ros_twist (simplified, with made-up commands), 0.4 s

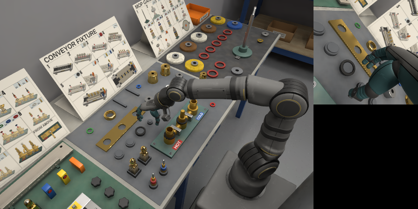R 462 80 75, -1 0 -100, 98 21 -1, 56, tips 13 5 105, 20 73 105, 6 74 106. Base. Camera 85 541 779, 41 -56 -72, -81 -59 -1

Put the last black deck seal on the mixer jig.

twist: {linear: {x: 0.033, y: 0.031, z: -0.041}, angular: {x: 0.01, y: -0.01, z: 0.03}}
gripper: {position: 0.056}
thumb: {thumb_x: 0.000, thumb_y: 0.000, thumb_z: 0.000}
index: {index_x: 0.000, index_y: 0.000, index_z: 0.000}
middle: {middle_x: 0.000, middle_y: 0.000, middle_z: 0.000}
cmd_vel: {linear: {x: 0.000, y: 0.000}, angular: {z: 0.000}}
